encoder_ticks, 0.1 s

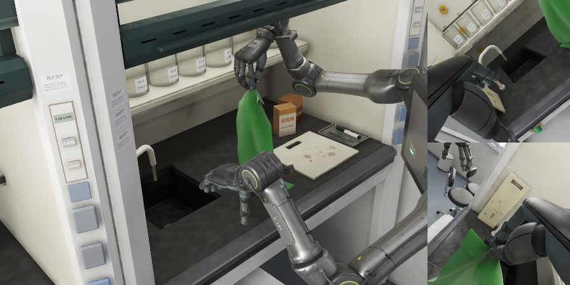R joints 58 53 105 85 -101 2, 629 -309 466, 11 13 -99, 66 73 16, 0, tips 18 45 150, 24 60 149, 4 59 150, -15 58 145, -33 60 130. L joints 50 32 104 68 -96 -11, 687 203 344, 15 -19 -97, -55 80 -24, 114, tips 18 13 147, 25 -124 148, 5 -125 149, -15 -125 145, -33 -123 122. Torso joints 797. Camera 621 1296 1117, 8 -88 -47, -100 -7 -5
2706,2646,3241,3012,899,2068,0,18,45,150,24,60,149,4,59,150,-15,58,145,-33,60,130,2617,2411,3227,2820,951,1918,114,18,13,147,25,-124,148,5,-125,149,-15,-125,145,-33,-123,122,797

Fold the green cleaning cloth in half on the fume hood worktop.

2689,2556,3239,2915,898,2050,0,19,64,144,24,54,147,5,56,148,-15,58,145,-33,61,129,2617,2412,3227,2821,952,1918,114,18,13,147,25,-124,148,5,-124,149,-15,-125,145,-33,-123,122,797
